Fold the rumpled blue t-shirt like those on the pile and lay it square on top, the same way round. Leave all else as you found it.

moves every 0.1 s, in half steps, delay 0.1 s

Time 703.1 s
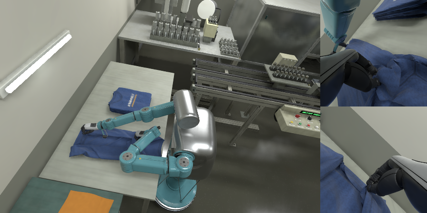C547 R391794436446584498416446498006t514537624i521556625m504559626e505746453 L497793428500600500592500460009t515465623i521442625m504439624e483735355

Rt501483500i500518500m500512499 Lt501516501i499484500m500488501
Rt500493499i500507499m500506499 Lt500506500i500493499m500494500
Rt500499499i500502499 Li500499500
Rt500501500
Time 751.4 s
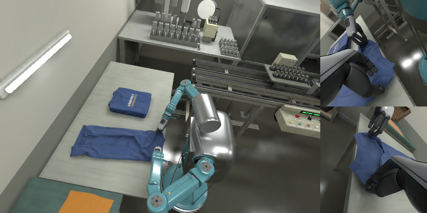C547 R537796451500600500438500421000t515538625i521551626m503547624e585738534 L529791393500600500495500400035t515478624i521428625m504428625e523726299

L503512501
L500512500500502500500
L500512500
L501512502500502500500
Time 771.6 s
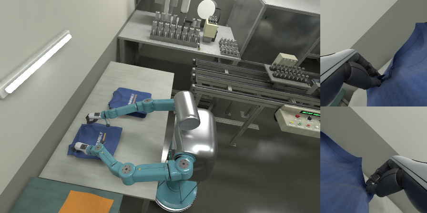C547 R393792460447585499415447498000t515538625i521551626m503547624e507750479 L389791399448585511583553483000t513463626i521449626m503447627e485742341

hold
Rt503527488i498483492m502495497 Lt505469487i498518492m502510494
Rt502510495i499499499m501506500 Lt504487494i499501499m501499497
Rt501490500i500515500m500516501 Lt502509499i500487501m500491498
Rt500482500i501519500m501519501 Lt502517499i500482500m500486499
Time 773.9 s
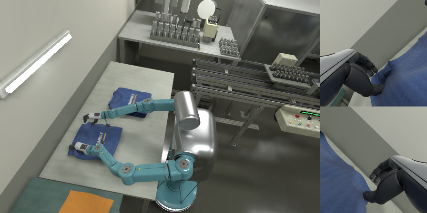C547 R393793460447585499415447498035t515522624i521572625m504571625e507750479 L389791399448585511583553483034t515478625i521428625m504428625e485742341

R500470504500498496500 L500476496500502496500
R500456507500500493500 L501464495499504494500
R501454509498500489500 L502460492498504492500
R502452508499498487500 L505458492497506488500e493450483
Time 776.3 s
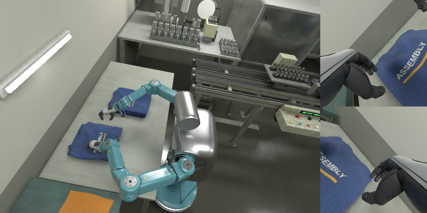C547 R436771453482598499402482493042t515519624i521575625m504575625e518728511 L431771389482598506594518470042t515482624i521424625m504424625e490712312

R594520470500512496500e514510515 L591520504500490496500e506504490
R584526473500510496500e510514508 L581524508498492497500e500508500
R567524479500508496500e505512504 L562524507498494497500e495508508
R546520484501506497500 L544520507499494498500
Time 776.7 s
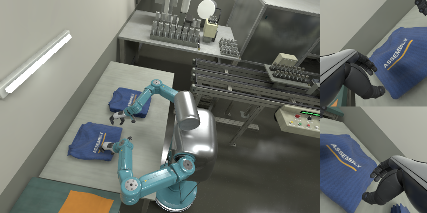C547 R454775448483599500401483500042t515519624i521575625m504575625e520730514 L448775390484599504596517476042t515482624i521424625m504424625e491714311

R525512492 L524512505
hold
hold
hold
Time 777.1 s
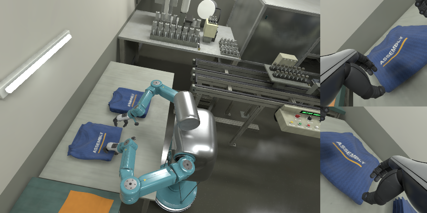C547 R457777447484599500401484501042t515519624i521575625m504575625e520731514 L451776391484599504596516477042t515482624i521424625m504424625e490714312

R499512498499502498500 L495512503499498498500
R499526498499506498500 L491526508
R499540498500508500500 L487540510499496498500
R500548496500510500500 L487548510500494500500
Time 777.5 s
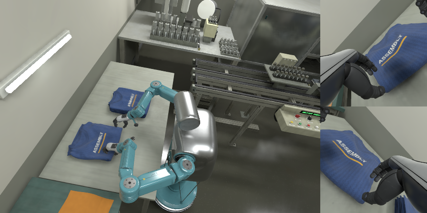C547 R457781447484599501401484505042t515519624i521575625m504575625e520734512 L449781392485599503597515479042t515482624i521424625m504424625e489717315

R499552498500508500500 L492552507500494500500
R499552498500506500500 L496550505e493526516
R501548497 L498548504e495522512
R502542499 L498544501e496522509
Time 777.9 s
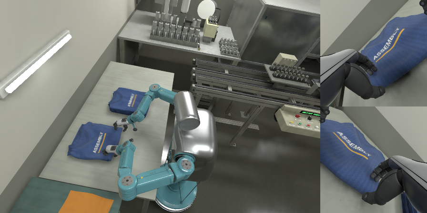C547 R457792446485599501402485509042t515519624i521575625m504575625e519740510 L448792393485599503597515482042t515482624i521424625m504424625e487723318

R500534500 L500534500
R500526500 L500524500
Re498498497 L500512500
R500504500
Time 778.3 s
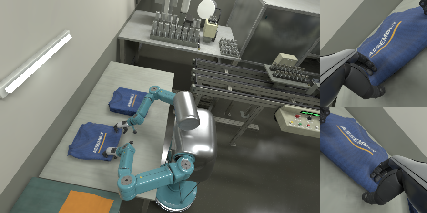C547 R457797446485599501402484509042t515519624i521576625m504575625e519742509 L448797393485599503597515482042t515482624i521425625m504424625e487726319

Ri500500501
L500502500
hold
Ri500499500
R500502500
L500502500
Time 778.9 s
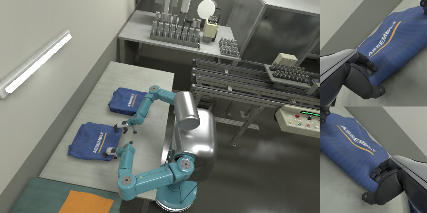C547 R457797446484599501402484509042t515519624i521575626m504575625e519742509 L448798393485599503597515482042t515482624i521425625m504424625e487726319

R500504500 L500504500
R500506500
R499506498
R499506498 L500502500
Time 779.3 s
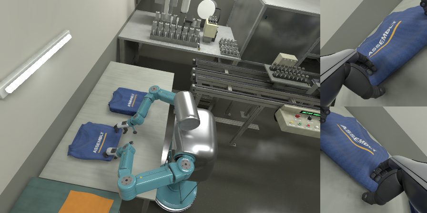C547 R457798446484599501402484509042t515519624i521575626m504575625e519743509 L448798393485599503597515482042t515482624i521425625m504424625e487727319

R500504500 L500504500m500501501
hold
R500504500i500500499
hold
Li501500500
hold
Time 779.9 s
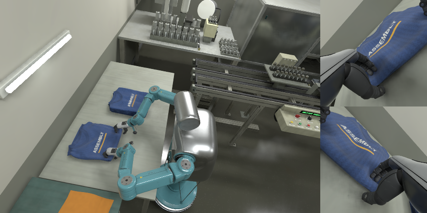C547 R456798446484599501402484509042t515518624i521575625m504575625e519743509 L448798393485599503597515482042t515482624i522425625m504425625e487727319

Rt500499500
hold
Ri500499501 Lm499500499
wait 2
Li499500500m500499500
hold
Rt500501500i500497500m500499500 Lt501499500i500501500m501501500
R498504501t500505500i500494500m500496500 L497502499t501496500i500505500m501504500
R497504502i500494500 L494502501
R494504501i500493499m500496500 L494502501t500496500i500505500m500504500
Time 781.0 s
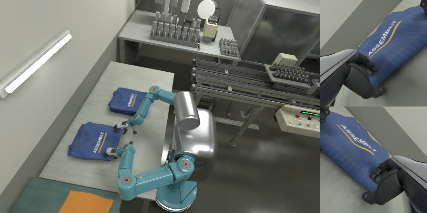C547 R456798446484599501402484509035t515522624i521572626m504572625e519743509 L448798393485599503597515482037t515479624i521428625m504427625e487727319

Rt500504500i500493499m500496500 L496502500t500497500i500505500m500504500
R496504500t500504500m500496500 L496502500t500497500i500505500
R494504501t500504500i500495500m500496500 L494502501t500497501i500505500m500504501
R494504501t500504500i500495500m500496500 L494502501t500497501i500505500m500504501
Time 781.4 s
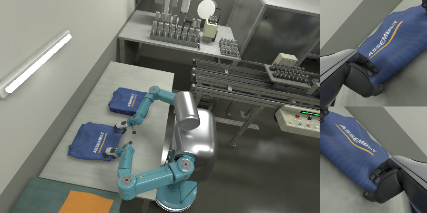C547 R455799446484599501402484509027t515525624i521567625m504567625e519743509 L446798394485599503597515482029t516476624i521432626m504431625e487727320

R494504501t500504500i500495500m500496500 L494504501t500496500i500506500m500504501
R494504501501500497500t500505500i500494500m500496501 L494504501t500494500i500506500m500505500
Rt500505500i500494500m500496501 L496504500t500494500i500506500m500505500
R495504503t500505500i500494500m500495500 L496504500t500494500i500507500m500505500
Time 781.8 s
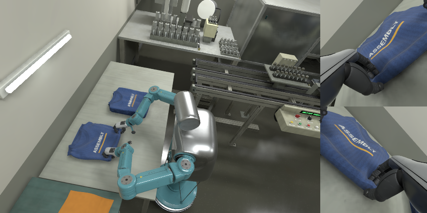C547 R454798446485599501402485509019t516529625i521562626m504563626e519742508 L445798394485599503597516482019t516471625i521438626m504437625e487727320

R494506501t500506499i500493499m500494499 L496504500t500493499i500507499m500505500
R494506501t499507499i500498499m500494499 L496504500t500493499i500508499m500506500
R497504502t499503499m500495500 L496506500t500493499i500508499m500506500
Rm500495500 L497504499i500508499m500506499
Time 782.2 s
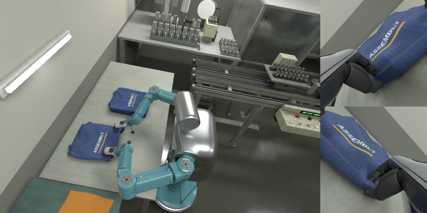C547 R453798446485599501402485509014t515530625i521560626m504557625e518742508 L444798394485599503597516482010t515468625i522443626m504442626e486727320

Rm500495500 Lt500498499m500507499
R498506501m500494500 Li499502499m500507499
Rm500494499
Rm500493499 Lt500491498i499505498m500502498
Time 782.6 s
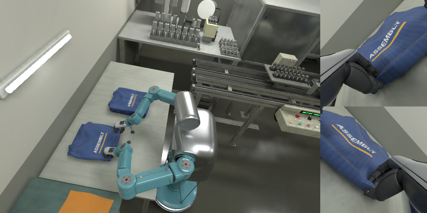C547 R452798446485599501402485509013t515529625i521560625m504553627e518742508 L444797394485599503597516482009t515470625i521446626m504446626e486727320

Rt500507498i500498499m500497498 L500506500t501481495i499513496m500505497
Rt501518495i499491497m501494496 Lt503471489i498519492m501508495
Rt503528490i499485494m501491494 Lt504469487i498520490m501509495
Rt503530488i499483493m501490494 Lt504469487i497519491
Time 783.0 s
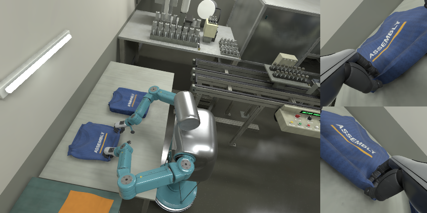C547 R453798446485599501402485509005t516534624i521556624m504551625e518742508 L444798394485599503597515482003t515467625i523450625m505447625e486727320

Lm500509496
Rm501490495
Lt504469487i498520491
Lm500510495
Rm500489495 Li498520490
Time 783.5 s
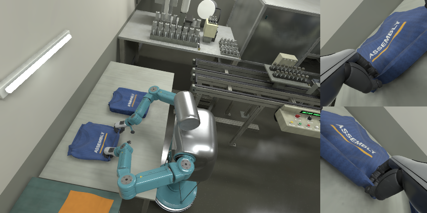C547 R453798446485599501402485509004t516535624i521555624m505551625e518742508 L444798394485599503597515482003t514467625i521450626m504447625e486727320

R499504503 L499504498
R497494502500500500500 L497494499t504468486
R495480503t502528488 L495480499
R492464502i499486494 L490464499
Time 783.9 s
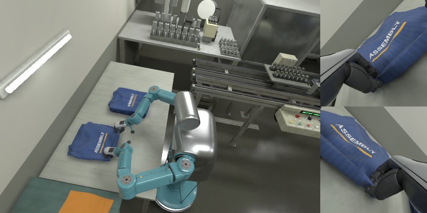C547 R452797447485599501402485509003t517534624i521554624m507551626e518741508 L444797394485599503597515481003t514467625i521450626m503448625e486726320

R489452504501500502500 L488452500501498502500
R487446505 L488448500
R486446504499502503500i500486494e495468503 L488448500501500502500e502468496
R483448503m498488494 L487450501500500504500e502466496
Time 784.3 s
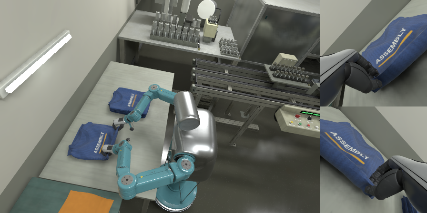C547 R450787447484599502402484509003t517535624i520554624m507551626e517736509 L442787394484599503597516483003t514467625i521450626m503448625e487720318

R483450503501500502500 L485450502
R481450504501500502500i499486494 L483450503499500503500
R481448504500500504500t502528488i498485493 L480450502
R480448505500500504500t502529488 L479450503502500503500
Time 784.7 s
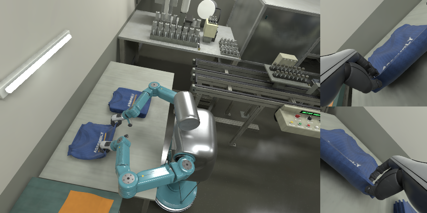C547 R446776448482598502402482510002t516535624i522554624m502549625e516731509 L438776394482598503597518482003t514466625i521450626m503448625e487715318

R479450503m503489495 L476450503502500503500
R477452504499500503500i500484493 L476450503500500504500e504472502
R477452504500500504500 L476450503
R477450504500500504500i502483493m503489494 L477452504500500504500
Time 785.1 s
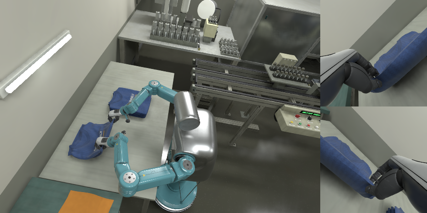C547 R441766449479598502403479510001t516536624i517555624m502549626e515726508 L433765395479598504596521483003t515466625i521449626m503448625e488709319

R476450503500500504500m503488494e496470493 L476452503
R476452503t502529488 L473452502500500504500t504468487
R475452505500500504500t500530487i494485493m502487493 L474450504
R475452505500500504500i492487494 L477452504500500504500
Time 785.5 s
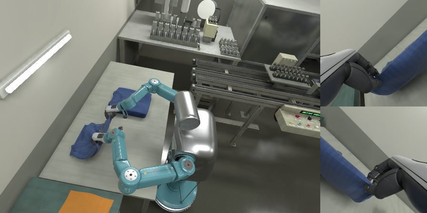C547 R436755450477597502403477509002t520534625i528552624m509550627e514721506 L428755396477597504596524483003t515466625i521449626m503448625e488706321

R474452504501500506500 L474452504501500506500i497521490
R474452504500500507500i496484493 L474452504502500508500
R474454506500500507500i498482492 L474454504502500508500e502482508
R474454506501500506500 L473454505501500506500m502511495e503478512
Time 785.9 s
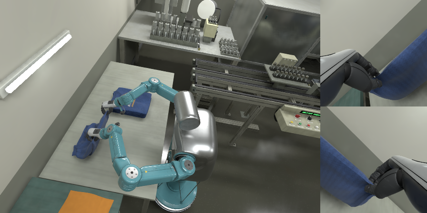C547 R430745451473596502404473509001t518536624i523554625m505550627e513717504 L422745397473596505595528483003t515466625i522449626m503448625e489702322

R473452505502500508500i495483492 L471454506501500506500
R473452505501500509500t500530487i492487494 L473452505501500506500m501511495
R474454506500500507500 L473454505500500507500
R473454505501500506500 L474452506500500507500
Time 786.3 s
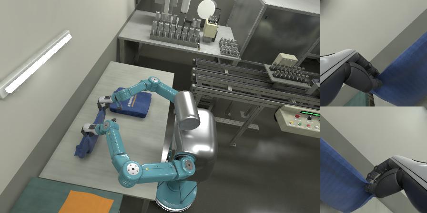C547 R424735452468595503406468509000t518538624i525551624m505548626e512713501 L416735398469595506593532483003t515466625i522449626m505448626e489699326

R475454505501500506500i496485492e495474484 L474452504502500508500
R475452505500500507500i497484492 L474452504502500508500
R476452507500500507500 L477452504501500506500
R478452506500500507500 L478452506501500506500
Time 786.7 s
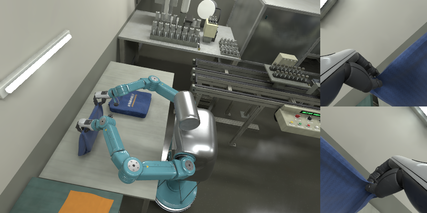C547 R419725453464593503407463509000t517538624i519553625m504548626e511709497 L411725399464593507592536483003t515466625i522449626m504448626e489697329

R478452506501500506500 L478452506501500506500
R481450507502500508500 L480450505501500509500e503480521
R481450507502500508500 L481450507501500509500
R481448507500500507500 L481450507501500506500
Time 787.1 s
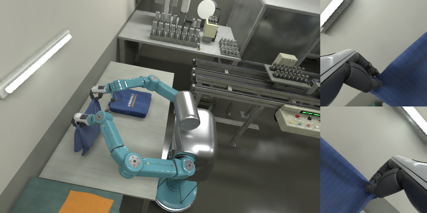C547 R414715454459591504409459508000t517538624i517553625m504548626e510705494 L406714400460591507590541484003t515466625i522449626m504448626e489693334

R481450507500502507500 L481450507501500506500
R483454507501500506500 L481452504501500506500
R485456506501500506500 L484456505501500506500
R489466504500500504500 L489466504501500506500
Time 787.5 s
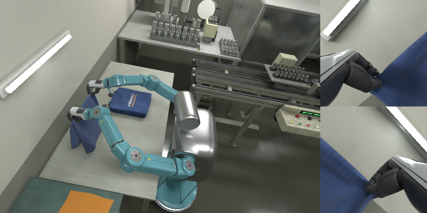C547 R410704456455589504411455508000t517538624i517553625m504548626e509701489 L402704402456590508588544484002t515466625i522449626m504447626e490691339

R491476505500500504500 L492478502
R497486502 L496488500
L498494501
hold
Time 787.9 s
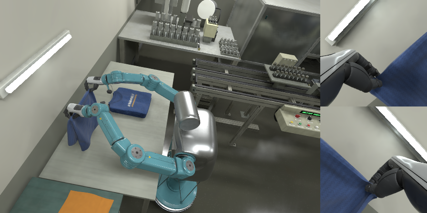C547 R409700456453588504412453508000t517538624i517553625m504548626e509699488 L400700402455589509587546484002t515466625i522449626m504447626e490690341

hold
hold
hold
hold
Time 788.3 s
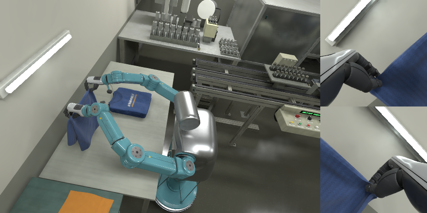C547 R409700456453588504412453508000t517538624i517553625m504548626e509699488 L400700402454589509587546484002t515466625i522449626m504447626e490690341

hold
hold
hold
hold
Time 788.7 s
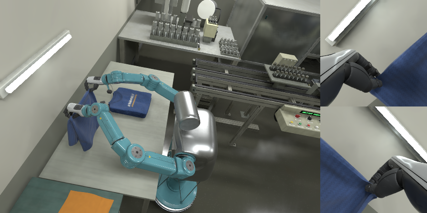C547 R409700456453588504412453508000t517538624i517553625m504548626e509699488 L400700402454589509587546484002t515466625i522449626m504447626e490690341

hold
hold
hold
hold
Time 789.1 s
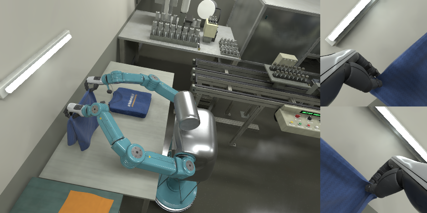C547 R409700456453588504412453508000t517538624i517553625m504548626e509699488 L400700402454589509587546484002t515466625i522449626m504447626e490690341

hold
hold
hold
hold
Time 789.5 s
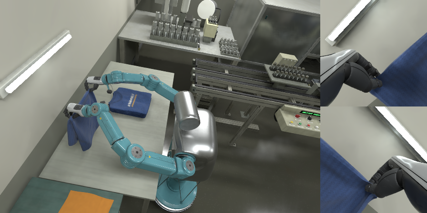C547 R409700456453588504412453508000t517538624i517553625m504548626e509699488 L400700402454589509587546484002t515466625i522449626m504447626e490690341

hold
hold
hold
hold
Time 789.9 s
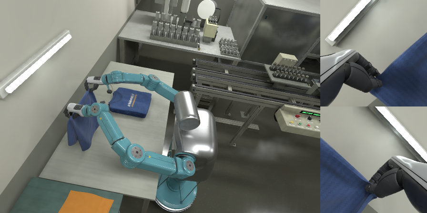C547 R409700456453588504412453508000t517538624i517553625m504548626e509699488 L400700402454589509587546484002t515466625i522449626m504447626e490690341

hold
hold
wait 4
R498488501499500503500 L499490503500500504500
R498478504500500504500 L499480505501500506500
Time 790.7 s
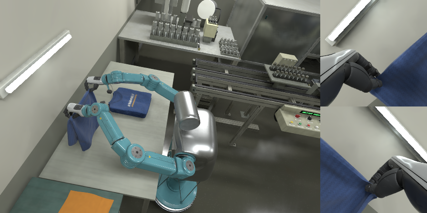C547 R409700456453588504412453508000t517538624i517553625m504548626e509699488 L400700402454588509587547484002t515466625i522449626m504447626e490690341

R498474504501500506500 L499474505500500507500
R498474504501502506500e505484497 L499472503500500507500e503496505
R498474504500502507500 L498474504501500506500e505488509
R498474504500500507500 L499476505501500506500e509486507
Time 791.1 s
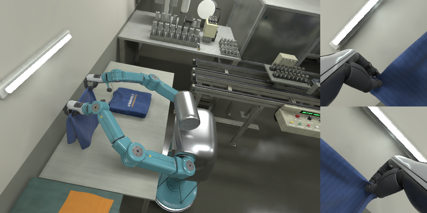C547 R408694457450586505414449509000t517538624i517553625m504548626e510696487 L400694403450586509585551485002t515466625i522449626m504447626e491689343

L500484504
R500494500501500502500
hold
hold
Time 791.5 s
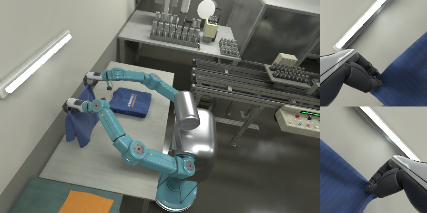C547 R407692457447585505416447508000t517538624i517553625m504548626e510696487 L400692404448585509584553485002t515466625i522449626m504447626e491687344

hold
hold
hold
L502498499
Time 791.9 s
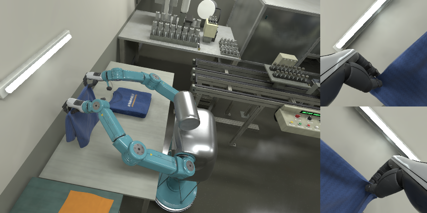C547 R407692457447585505416447508000t517538624i517553625m504548626e510696487 L400692404448585509584553485002t515466625i522449626m504447626e491687344

hold
hold
L500500500
hold
hold
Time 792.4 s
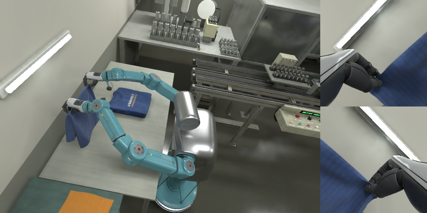C547 R407692457447585505416447508000t517538624i517553625m504548626e510696487 L400692404448585509584553485002t515466625i522449626m504447626e491687343

B499499500
B499493500
B499484500
B498474500
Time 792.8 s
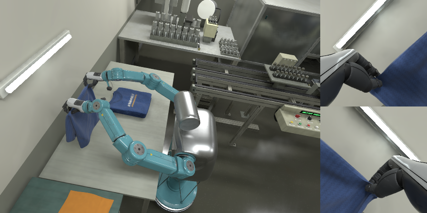C547 R408692458447585505416447508000t517538624i517553625m504548626e511696490 L400692405448585510584553485002t515466625i522449626m504447626e492687347

B497465500
B496457500
B495450500
R500500504 B495444500
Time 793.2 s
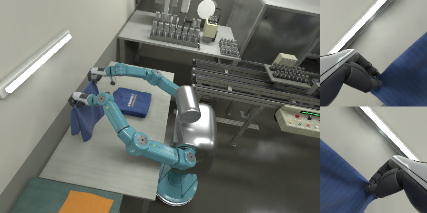C547 R412692475447585505416447508000t517538624i517553625m504548626e515696507 L404692422448585509584553485002t515466625i522449626m504447626e497687364

B495439500
B494436500
B494434500
B494432500
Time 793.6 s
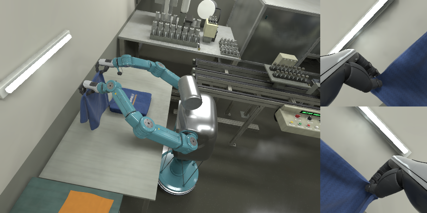C547 R418692502447585505416447508000t517538624i517553625m504548626e522696535 L411692449448585509584553485002t515466625i522449626m504447626e504687392

B494432499
B494435499
B494438500
B494442500
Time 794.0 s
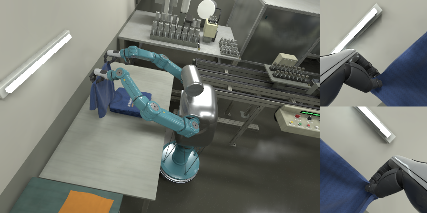C547 R426692532447585505416447509000t517538624i517553625m504548626e529696563 L418692478448585509583553484002t515466625i522449626m504447626e511687420

B495447500
B496454500
B497461500
B497469500
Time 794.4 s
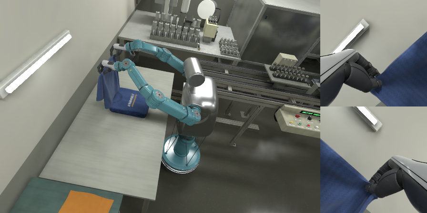C547 R431692553447585505416447509000t517538624i517553625m504548626e535696584 L424692500448585509583553485002t515466625i522449626m504447626e516687441

B498478500
B499488500
hold
hold
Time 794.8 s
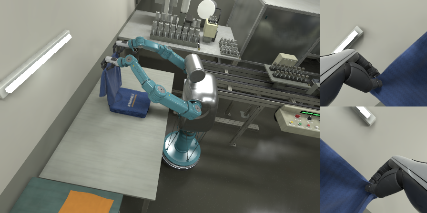C547 R434692561447585505416447509000t517538624i517553625m504548626e536696590 L426692508448585509583553485002t515466625i522449626m504447626e517687447

hold
hold
hold
hold
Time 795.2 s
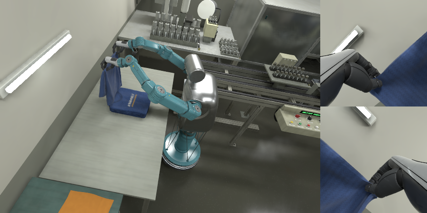C547 R433692561447585505416447509000t517538624i517553625m504548626e536696590 L426692507448585509583553485002t515466625i522449626m504447626e517687447

hold
hold
hold
hold
